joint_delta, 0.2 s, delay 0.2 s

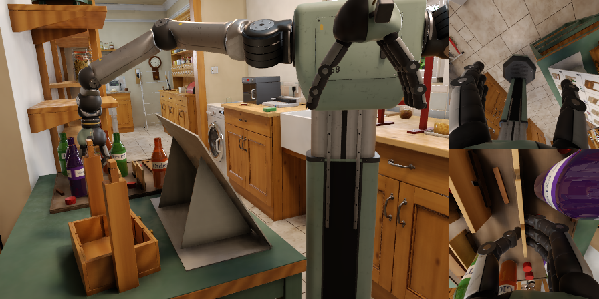R joints 59 115 -101 70 -52 24 106, 80 -825 919, 4 -4 -100, 59 -80 6, 0, tips 0 -10 144, 23 7 146, 0 7 146, -23 7 146. L joints 128 4 -105 90 -77 37 -94, 484 -41 1175, 0 0 -100, 0 -100 0, 126, tips 0 76 145, 23 -74 147, 0 -74 147, -23 -74 147. Torso joints 780. Base. Camera 1036 -131 1227, -95 -23 -23, -22 97 -5

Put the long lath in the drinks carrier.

R481515539509473503492500t500528482i500486493m500485493r500485493 L500501500501500500500500 B500500500
